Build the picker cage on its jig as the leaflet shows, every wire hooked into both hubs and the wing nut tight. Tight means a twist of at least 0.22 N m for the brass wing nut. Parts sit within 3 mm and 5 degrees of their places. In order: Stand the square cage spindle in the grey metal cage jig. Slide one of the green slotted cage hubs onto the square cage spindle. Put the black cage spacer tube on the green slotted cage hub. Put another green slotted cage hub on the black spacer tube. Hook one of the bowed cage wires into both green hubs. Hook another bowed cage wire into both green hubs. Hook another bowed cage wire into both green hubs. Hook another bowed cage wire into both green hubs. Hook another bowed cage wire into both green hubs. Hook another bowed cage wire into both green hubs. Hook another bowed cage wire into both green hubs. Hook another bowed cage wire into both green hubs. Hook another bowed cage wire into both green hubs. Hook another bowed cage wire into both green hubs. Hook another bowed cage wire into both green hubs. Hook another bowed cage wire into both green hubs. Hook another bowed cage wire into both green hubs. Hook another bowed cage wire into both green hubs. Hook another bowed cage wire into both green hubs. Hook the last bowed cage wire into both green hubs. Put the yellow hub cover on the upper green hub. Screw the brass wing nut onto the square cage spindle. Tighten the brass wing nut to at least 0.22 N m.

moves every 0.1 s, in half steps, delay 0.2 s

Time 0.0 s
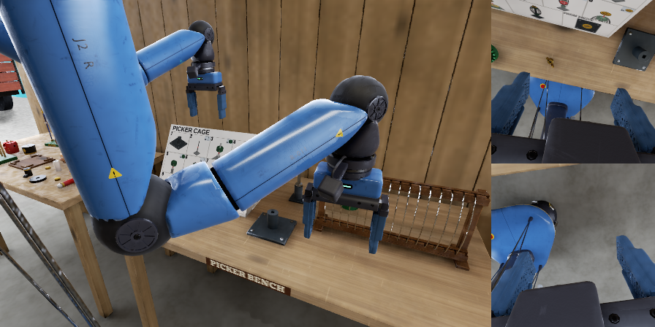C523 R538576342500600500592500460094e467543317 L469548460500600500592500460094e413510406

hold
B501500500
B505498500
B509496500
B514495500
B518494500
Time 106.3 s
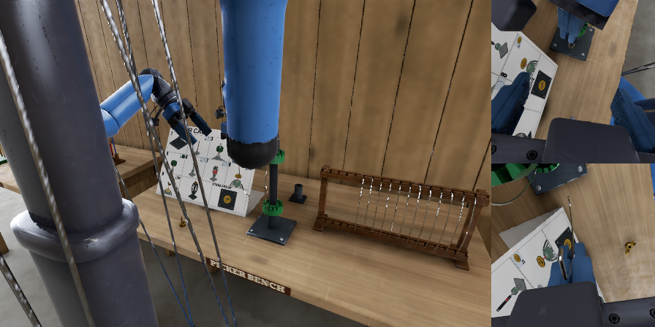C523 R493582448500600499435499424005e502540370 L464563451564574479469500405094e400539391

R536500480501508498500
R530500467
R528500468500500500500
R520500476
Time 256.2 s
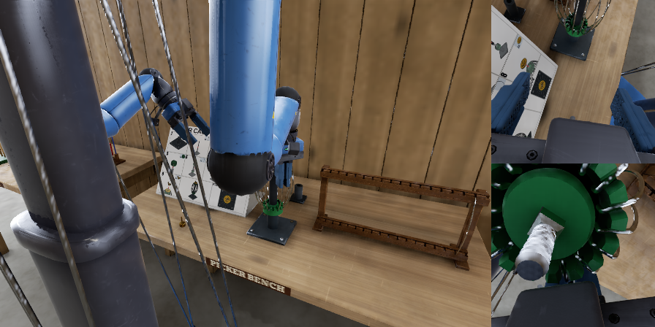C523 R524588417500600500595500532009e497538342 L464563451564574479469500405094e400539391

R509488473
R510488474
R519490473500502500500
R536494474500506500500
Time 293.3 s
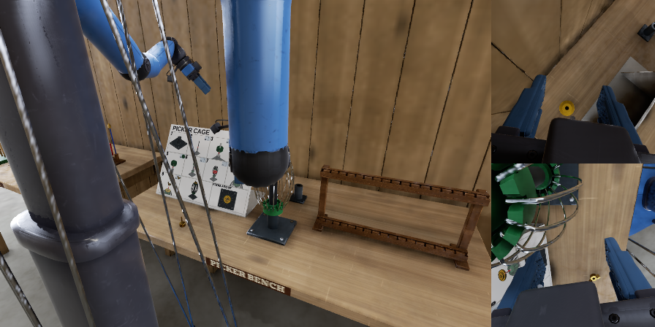C523 R496587430500600500470501405070e504540351 L458542552562578504507500400060e412509471

R505500498
R510500496
R512500496
R510498496
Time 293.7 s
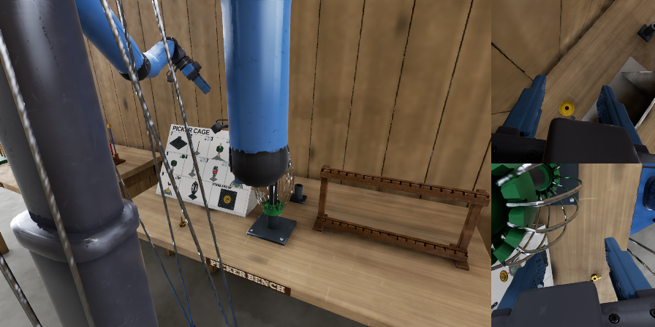C523 R497587430500600500470501405070e504540351 L458542552562578504507500400060e412509471

R507498494500496500500
R503500493500492500500
R502500494500490500500
R502500494500490500500
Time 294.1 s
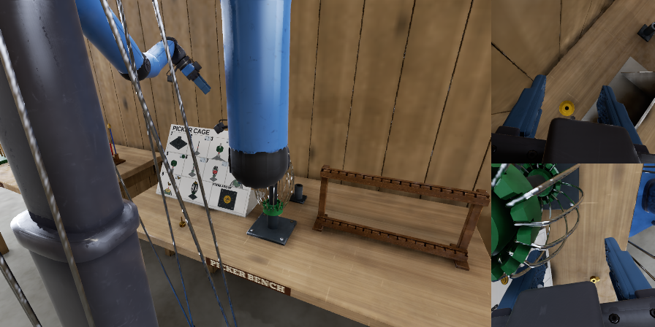C523 R499587428500600501472501404070e504540349 L458542552562578504507500400060e412509471

R500500494498492499500
R500498494498492499500
R502498494500492500500
R500500496500494500500
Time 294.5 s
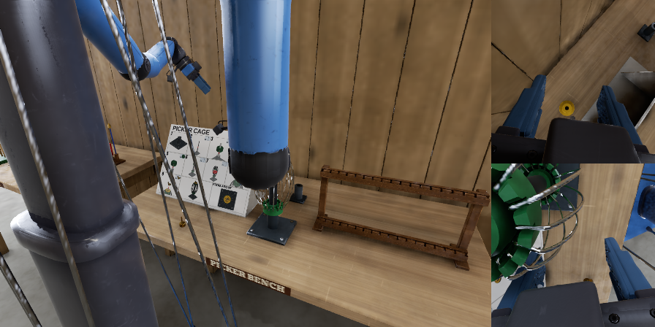C523 R499587427500600500478500402070e504540348 L458542552562578504507500400060e412509471

R494500500500498500500
R490500504500504500500
R489500506500508500500
R488500508500508500500
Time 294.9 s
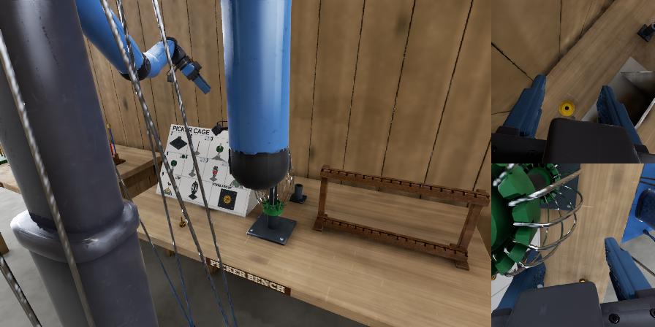C523 R499587427500600500481500402070e504539348 L458542552562578504507500400060e412509471

R491500512500514500500
R496498516500520500500
R496498522502526501500
R496498526502530501500
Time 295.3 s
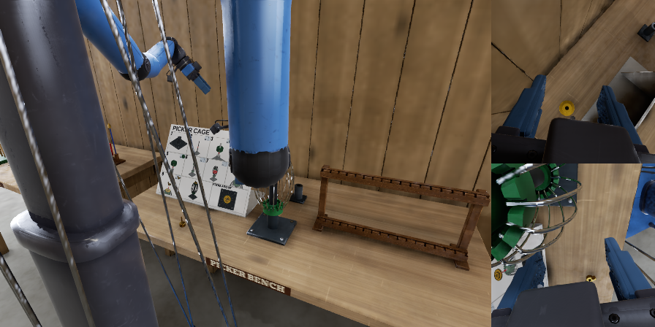C523 R496587429500600500472500404070e505540350 L458542552562578504508500400060e412509471

R498498527500532500500
R499498530500534500500
R504500527500534500500
R509500527500534500500
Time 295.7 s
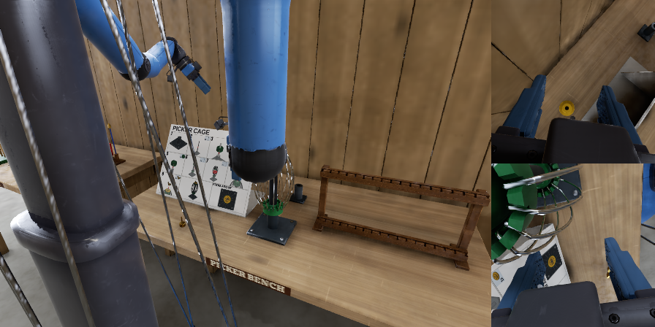C523 R496587435500600500450500413070e504540355 L458542552562578504508500400060e412509471

R511498526500534500500
R512498524500534500500
R512498524500534500500
R512500524500534500500
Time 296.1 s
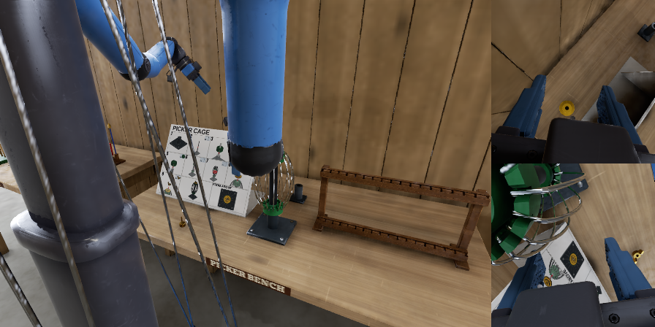C523 R498587441500600500429500429070e503540362 L458542552562578504508500400060e412509471

R516500524500534500500
R522502522500532500500
R523502518502530501500
R522500515503530499500
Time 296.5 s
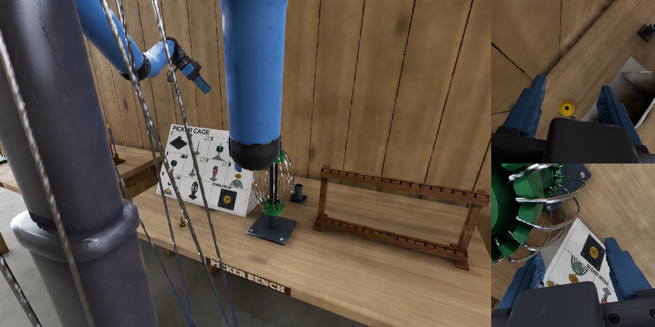C523 R501587447500600499413500451070e503540367 L458542552562578504508500400060e412509471

R521500513501524498500
R515500510500518500500
R510500502500512500500
R506500491
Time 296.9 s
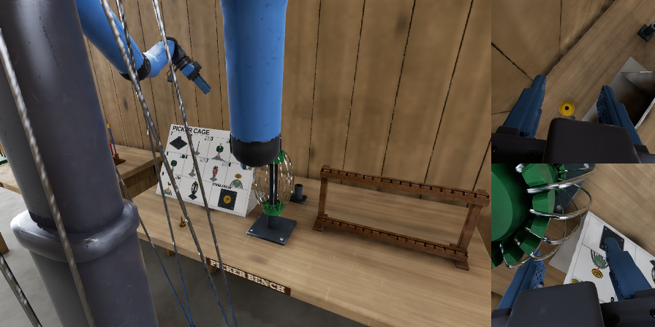C523 R506588450500600500405500469070e504540370 L458542552562578504507500400060e412509471

R501498487
R498498488500500500500
R495498491
R493500495500498500500
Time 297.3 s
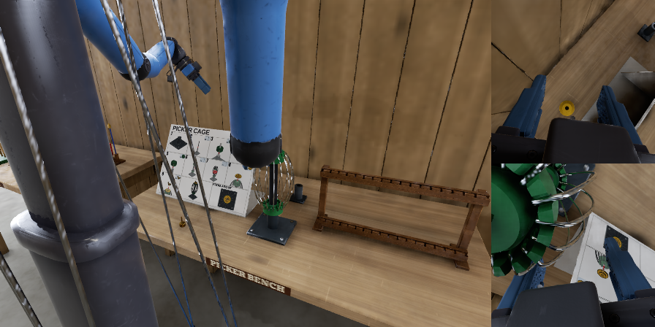C523 R507587449500600500404500473070e504540369 L458542552562578504507500400060e412509471

R494500498
R494500500
R495500507
R499500513500504500500
